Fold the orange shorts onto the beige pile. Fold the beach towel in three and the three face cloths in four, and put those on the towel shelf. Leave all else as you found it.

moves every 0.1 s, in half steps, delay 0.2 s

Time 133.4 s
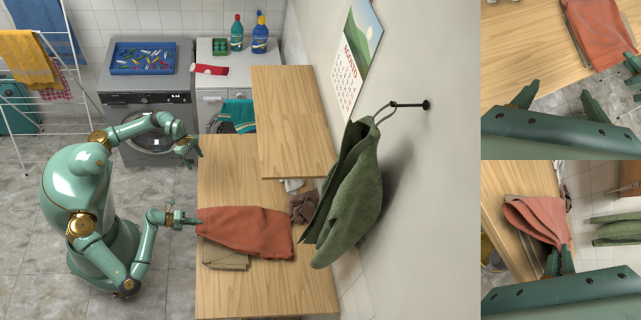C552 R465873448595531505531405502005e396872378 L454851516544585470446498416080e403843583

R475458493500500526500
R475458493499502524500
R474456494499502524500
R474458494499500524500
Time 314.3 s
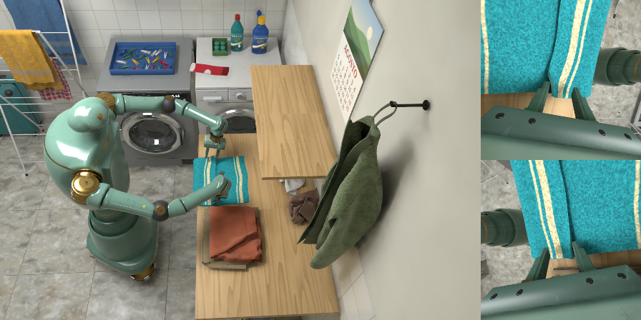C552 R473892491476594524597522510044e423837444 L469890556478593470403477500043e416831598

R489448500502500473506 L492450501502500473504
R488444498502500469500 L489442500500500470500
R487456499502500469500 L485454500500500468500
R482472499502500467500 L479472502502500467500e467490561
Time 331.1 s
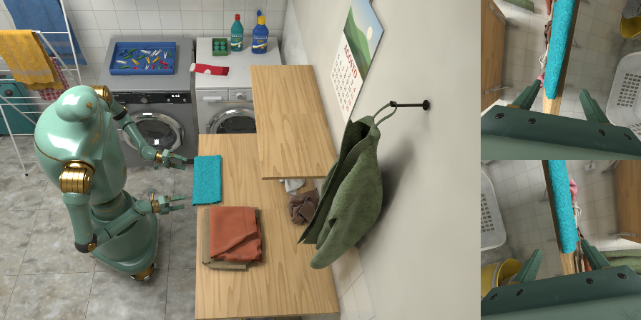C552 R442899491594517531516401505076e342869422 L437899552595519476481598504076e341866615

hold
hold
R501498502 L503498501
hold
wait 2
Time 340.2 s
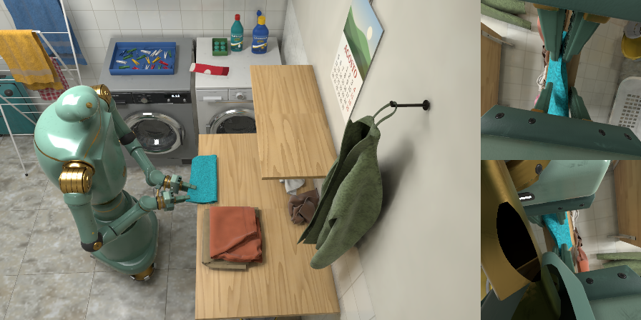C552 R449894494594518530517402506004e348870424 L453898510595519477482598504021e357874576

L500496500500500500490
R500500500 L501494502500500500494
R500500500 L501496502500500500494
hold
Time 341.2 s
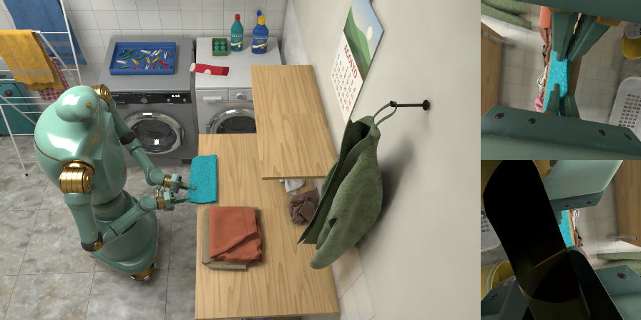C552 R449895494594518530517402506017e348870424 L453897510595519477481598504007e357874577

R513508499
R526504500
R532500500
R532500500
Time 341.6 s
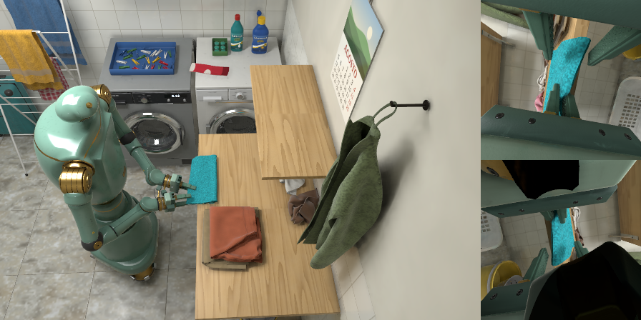C552 R450896494594518530517402506052e348870425 L453897510595519477481598504007e357874577

R517500499
R506500500
hold
R498500501500500500487
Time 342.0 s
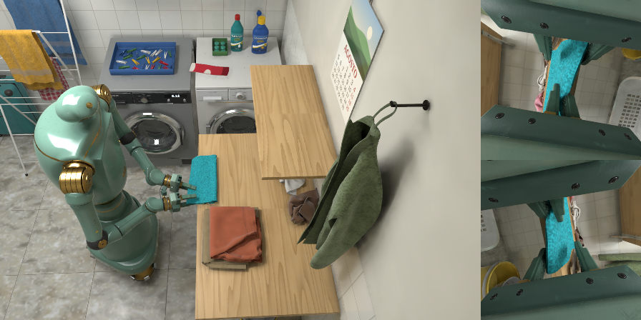C552 R456897494594518530517402506052e353871426 L454897510595519477481598504007e357874577

hold
R498498501
hold
hold
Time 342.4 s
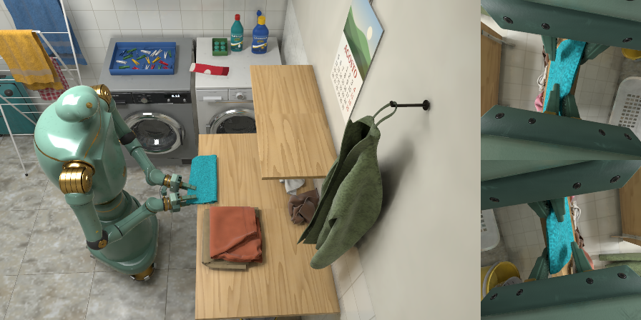C552 R456897494594518531517402506039e353871426 L453897510595519477481598504007e357874577

hold
R500500500500500500487
R498498501
hold
hold
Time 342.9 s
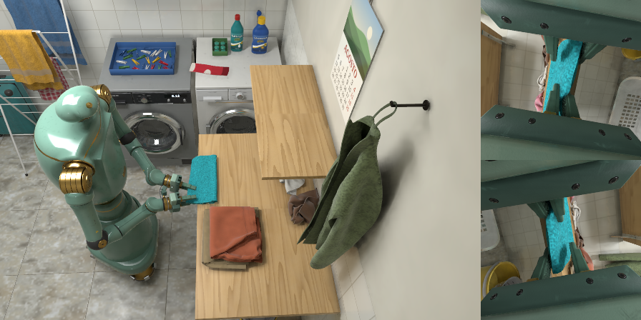C552 R456897494594518531517402506026e353871426 L453897510595519477481598504007e357874577

R500500500
R500500500500500500487
hold
hold
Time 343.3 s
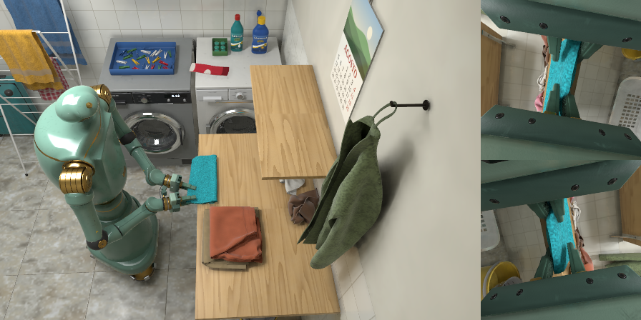C552 R456897494594518531517402506013e353871426 L453897510595519477481598504007e357874577

hold
R500498500500500500494
R497498499500500500494
hold
hold
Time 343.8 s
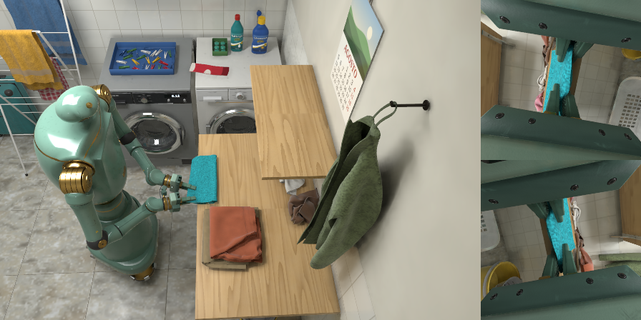C552 R456896494594518531517402506008e353871426 L453897510595519477481598504007e357874577

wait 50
L499496503500500500506
L498492505500500500519
L498490505e505500511
L499490507
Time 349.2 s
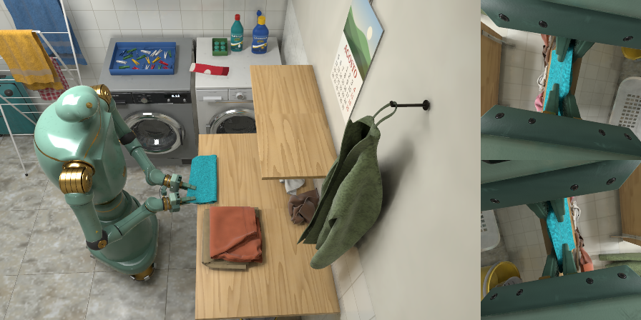C552 R456897493594518531517402506008e352871426 L453897510595519477481598504013e357874577

L498494522
L496500543
L496500554
L499500556
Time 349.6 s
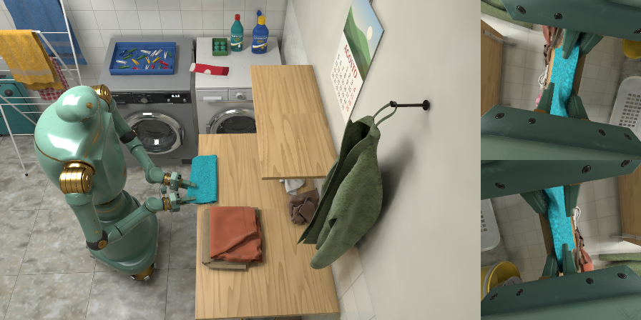C552 R456897493594518531517402506008e352871426 L453895513595519477481598504026e357874580

L499500555
L496500554
L496498554
L498498553
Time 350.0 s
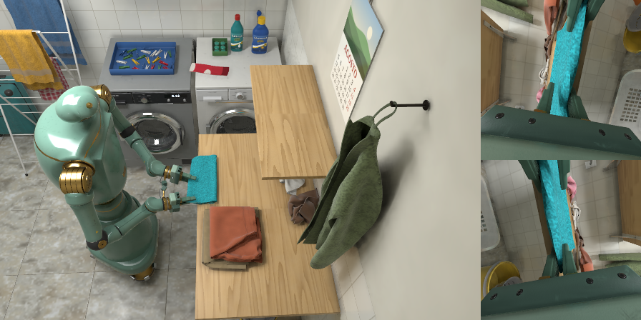C552 R456897493594518531517402506008e352871426 L452895524595519477481598504026e355873590

L500498552
L500498552e495484545
L499498556
L499498556
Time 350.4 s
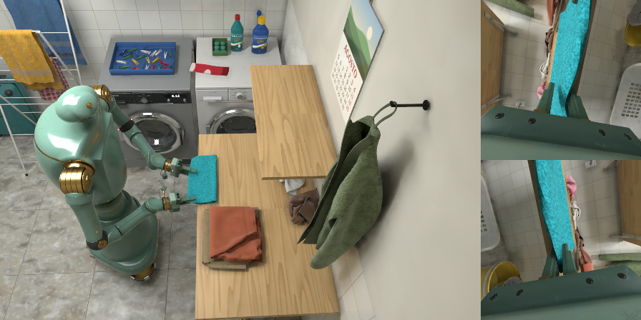C552 R456896493594518531517402506008e352871426 L452895535595519476481598504026e352872599

L498498553
L496500549500500500491
L500502530
L500504511499500498491
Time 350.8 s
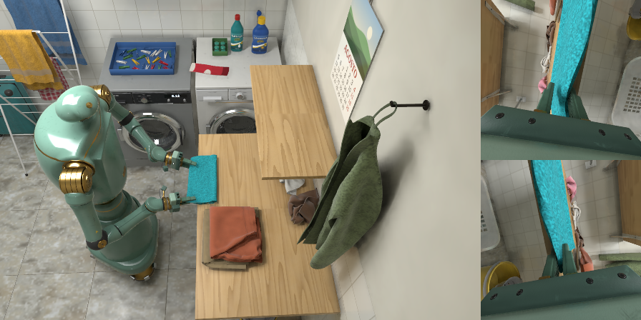C552 R456897493594518531517402506008e352871426 L451895547595519476481598504026e350868609

L498506501
L497506499500500500495
L500506500500500500495
L500506500
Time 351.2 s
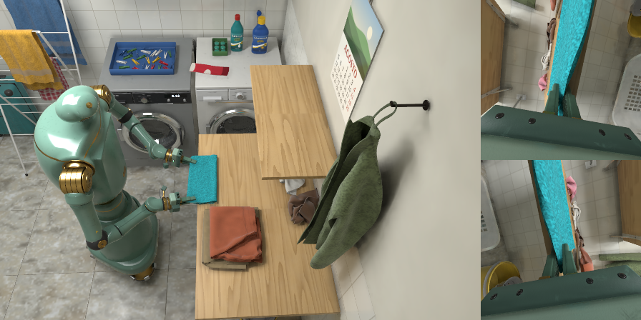C552 R456897493594518531517402506008e352871426 L451896551595519476482598504009e349867611

hold
hold
hold
R497482499 L497480499
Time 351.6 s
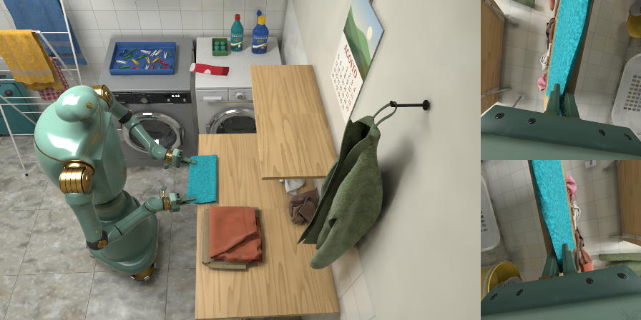C552 R456896493594518531517402506008e352871426 L451897551595519476482598504006e349867611

R496462500 L495462498
R492452501 L491454499
R494452500 L492454501
R500450500 L500450500
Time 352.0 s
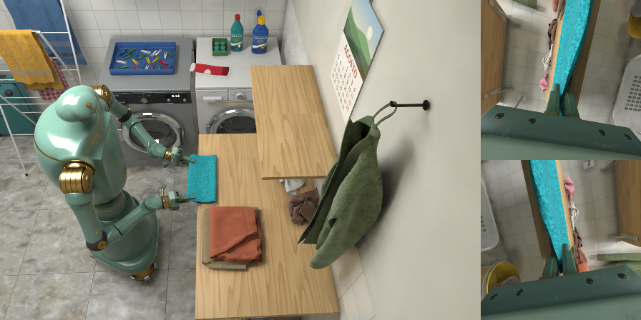C552 R455892493594518531517402506008e353870425 L450892551595519476482598504006e349867612

R504448500 L509448501e521488515
R507446501 L511446500
R509446501499500498500 L508446499
R508444499e527490487 L506444500
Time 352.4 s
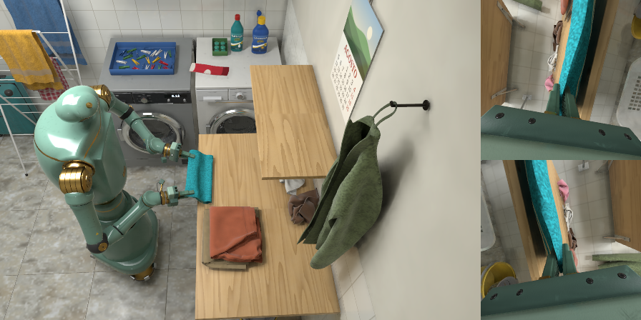C552 R455880494593518531517402506008e356868421 L451880551595519476482598504006e351864616

R508446499e528490489 L507446501
R509446501e526490494 L510446503
R511442500e527490498 L512444502
R515432500e536488498 L516434498
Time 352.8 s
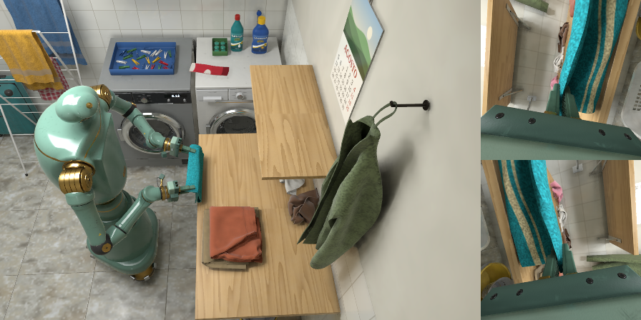C552 R457870494594518530517402506008e360866419 L452870551595519476482598504006e354862618

R522420500e548486502 L521422498
R525414498e555484503 L524416501501500502500
R525414498501500502500e557482507 L524414505
R524414501e559480512 L525412503
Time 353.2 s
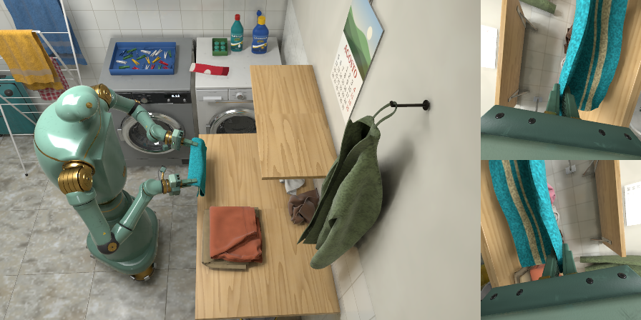C552 R461855494594518530516402506008e368864419 L456856551595519476481598504006e361859619

R524414501e559478517 L526412500
R522414502e560476521 L526412500501500502500
R523414503501500502500e562472524 L526412500
R525416503 L524412501
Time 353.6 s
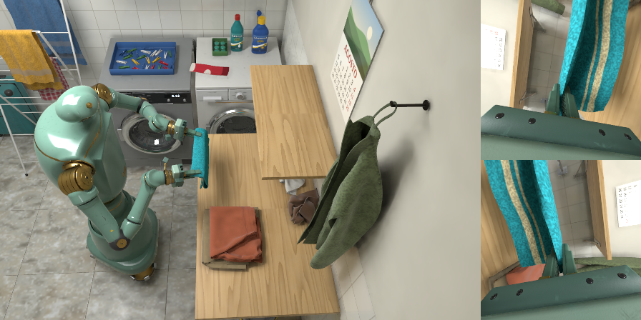C552 R466837494593519531518402506008e380860421 L462837552595520476481598504006e373854618

R527414502 L525410503498500501500
R528414499 L525412503
R526416500501500502500 L523414503
R526414500 L523412503501498502500
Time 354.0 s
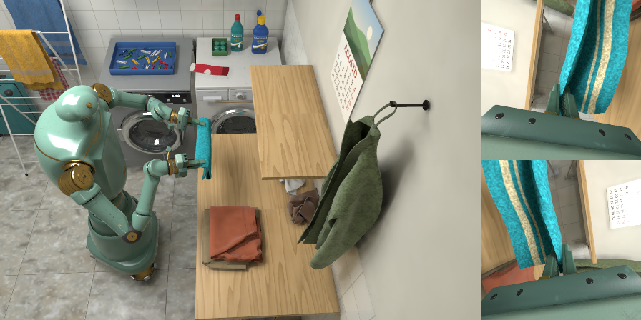C552 R472819495593519531518402506008e393853426 L467819552595521476479598504006e385847615

R524420501 L520420502
R514448498 L513448501
R502480499
R498496501 L498498501
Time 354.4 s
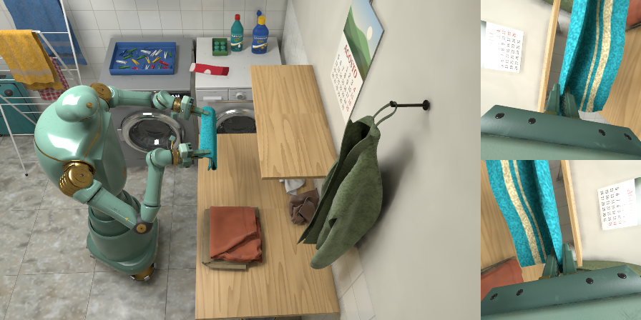C552 R477802495593520531519402506008e405843432 L472802552595522477478598504006e396837612

hold
hold
R497500499498500501500
hold
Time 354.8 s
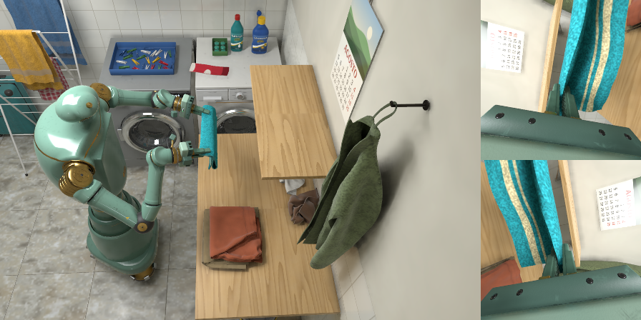C552 R477801495593520531519402506008e407842432 L472801552595522477478598504006e398836611

L498498501
hold
R500496500
R496488500e499488498 L497490497e499488503
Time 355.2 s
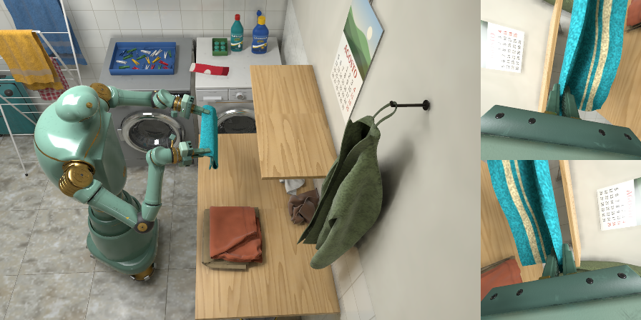C552 R477801495593521531520402506008e407842432 L472801553595522477478598504006e398836611

R493474499e498472494 L495476498e495472504
R493460499e494456490 L496462500e493458505
R496452500e495444489 L496454500e493450505
R497446499e499440492 L497446499e497444503
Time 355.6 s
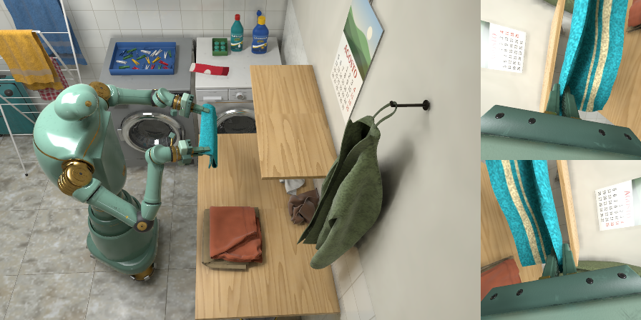C552 R476796495593521531520402506008e406836432 L472796552595522477479598504006e397830612

R500446500e498442494 L500446500e496446502
R500454500e493448494 L500454500e493450503
R500454500e493448494 L498454501e493450503
R498456501e493448494 L498454501e493452503
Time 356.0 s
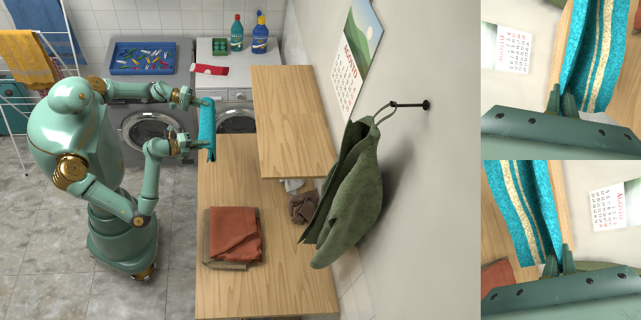C552 R476786495593521531520402506008e406826430 L472787552595522477478598504006e396822612

R497456499e493450494 L497456499e493454503
R499458498e493452494 L500458500e493454503
R500456500e496450495 L500458500e494454502
R500456500e496450495 L500458500e494454502
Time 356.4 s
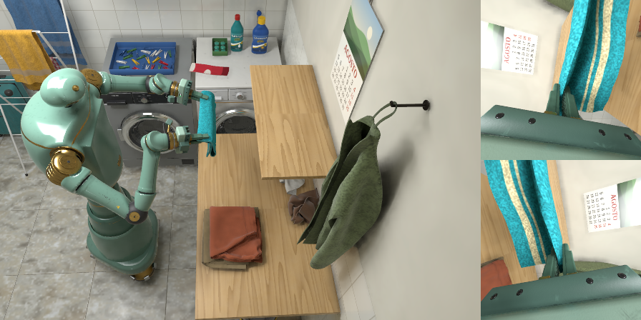C552 R476777495593521531520402506008e405815429 L472777552595522477479598504006e395811612

R498458501e495452493 L498458501e494456502
R498460501e493454494 L498460501e494456502
R500460500e496454495 L500458500e494456502
R499460498e495454493 L500460500e494456502
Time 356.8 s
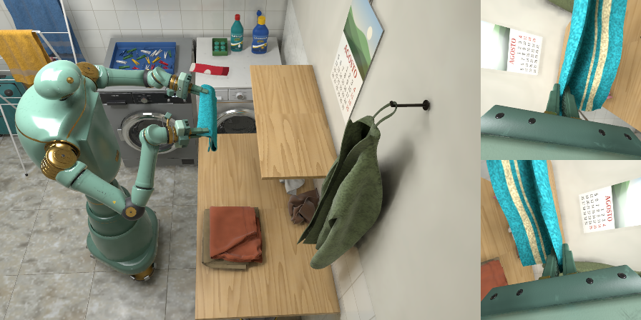C552 R476768495593521531520402506008e404805428 L472768552595522477479598504006e394801612

R499470498e492458492 L500470500e491462504
R500482500e492472492 L500484500e491474504
R500494500e497488497 Le497490503
Re502498499
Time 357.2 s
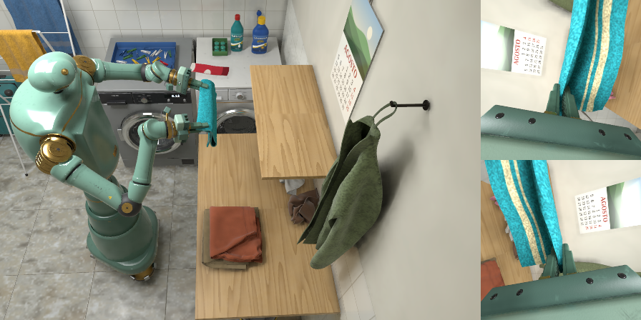C552 R477761495593521531520402506008e403795427 L472761552595522477478598504006e393792613

hold
hold
hold
hold
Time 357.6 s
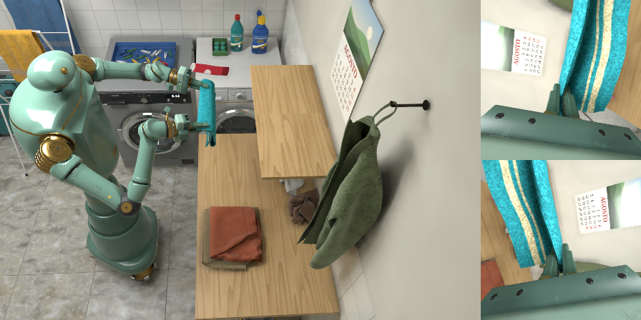C552 R477761495593521531520402506008e402794426 L472761552595522477478598504006e392791613

hold
hold
hold
hold
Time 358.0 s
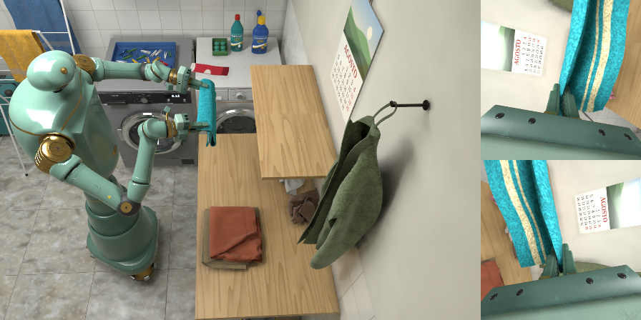C552 R477761495593521531520402506008e402794426 L472761552595522477478598504006e392791613

hold
L498498501
hold
hold
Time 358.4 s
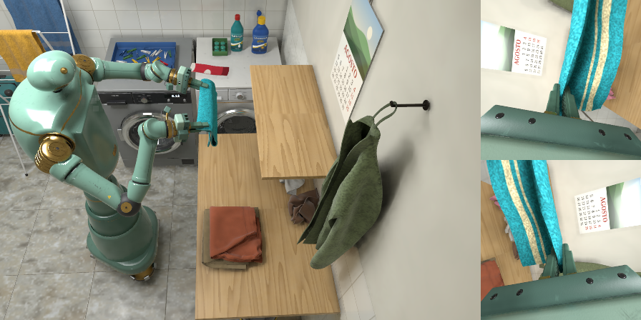C552 R477761495593521531520402506008e402794426 L472761552595522477478598504006e392791613

hold
hold
hold
hold
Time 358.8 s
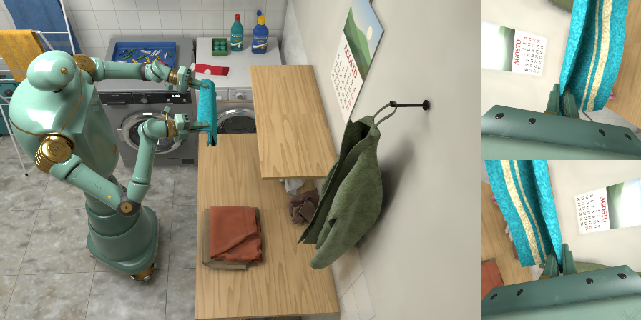C552 R477761495593521531520402506008e402794426 L472761552595522477478598504006e392791613

hold
hold
hold
hold
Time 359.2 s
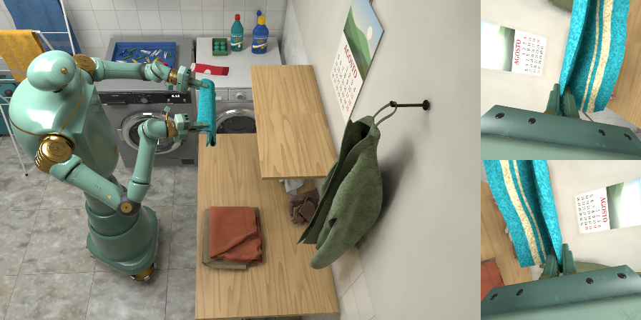C552 R477761495593521531520402506008e402794426 L472761552595522477478598504006e392791613

hold
hold
hold
B503498500
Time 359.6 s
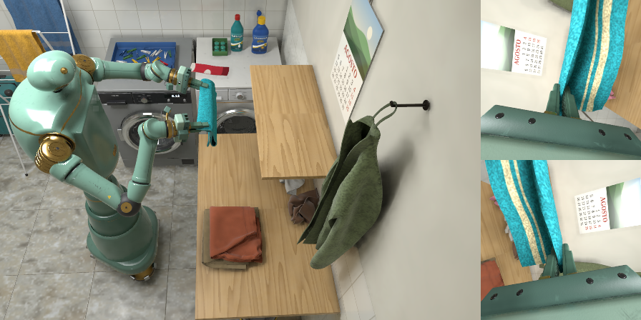C552 R477761495593521531520402506008e402794426 L472761552595522477478598504006e392791613

B507496500
B511494500
B515492500
B517490500
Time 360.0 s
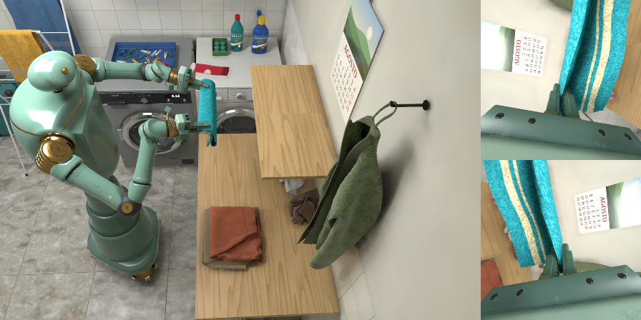C552 R479761493593521531520402506008e405794425 L475761551595522477479598504006e395791612

B520489500
B522487500
B525486500
B526486500
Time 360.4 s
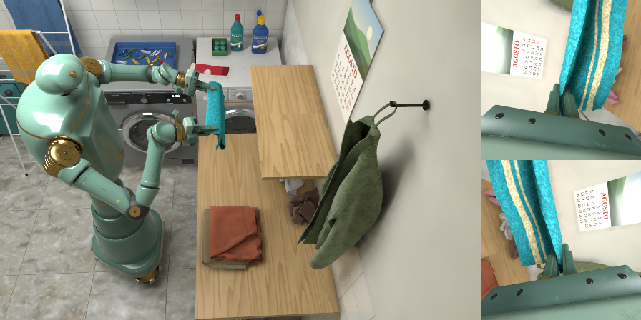C552 R486761490593521531520402506008e411794422 L482761547595522477479598504006e401791609

B527485501
B528484501
B529484500
B527485500
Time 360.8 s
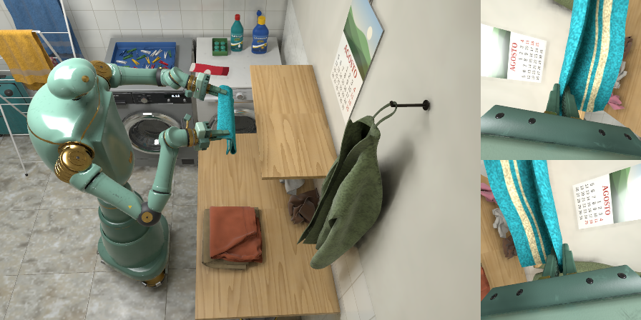C552 R498761484593521531520402506008e422794417 L494761542595522477478598504006e412791603

B527485500
B526486500
B524486500
B523487500
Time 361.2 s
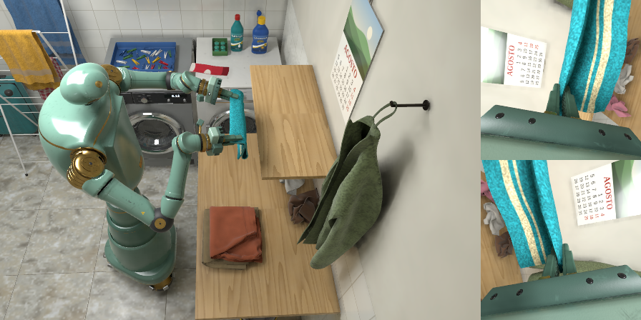C552 R510761478593521531520402506008e434794411 L506761536595522477478598504006e424791597

B520489500
B517490500
B514492500
B511494500
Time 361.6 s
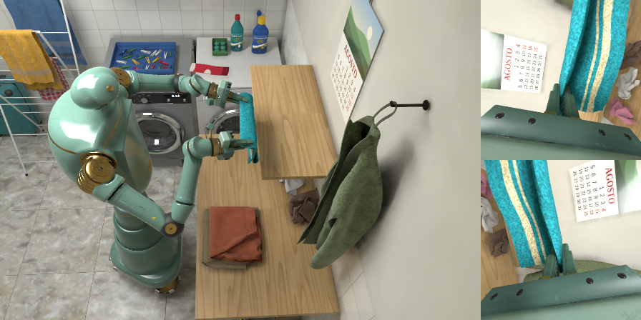C552 R520761473593521531520402506008e444794406 L515761531595522477478598504006e434791593

B508496500
hold
hold
hold
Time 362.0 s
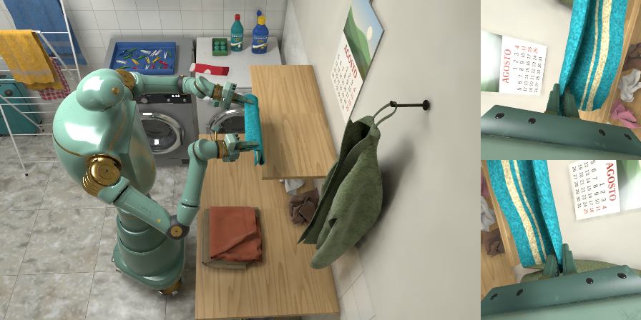C552 R524761471593521531520402506008e450794403 L520761529595522477478598504006e439791590

hold
hold
hold
hold
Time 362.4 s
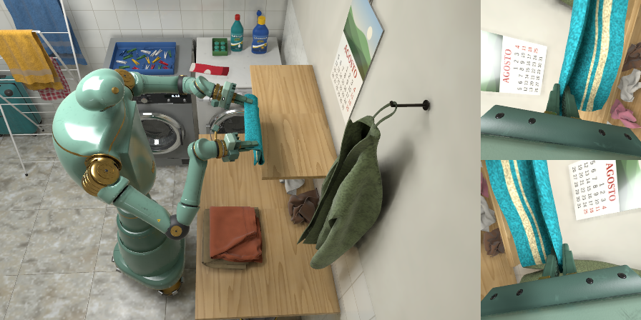C552 R524761472593521531520402506008e450794403 L519761529595522477478598504006e439791590

hold
hold
R534500499 L536500503
R569500500501500502500 L571502503499500503500
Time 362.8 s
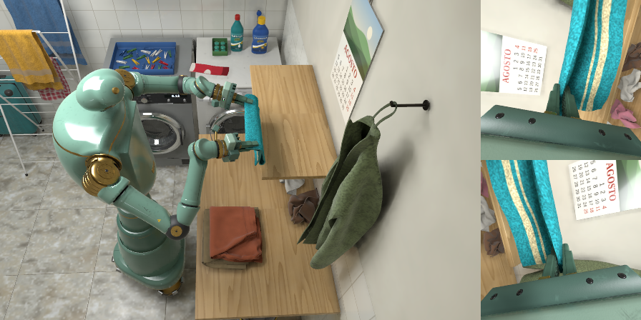C552 R524761472593521531520402506008e450794403 L519761529595522477478598504006e439791590

R589504500500500504500 L590504504500500504500
R589508500 L588506505
R584506500499500503500 L584506504501500502500
R582504499 L581504503499500503500
